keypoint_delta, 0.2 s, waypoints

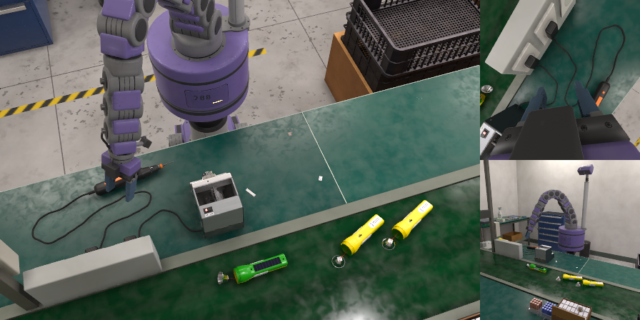R -356 1179 639, -19 92 -36, -88 1 48, 58. Base. Camera 1385, -1 85 53, 100 1 0

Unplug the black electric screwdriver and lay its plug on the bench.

R501500500500500500500500500 B503477500
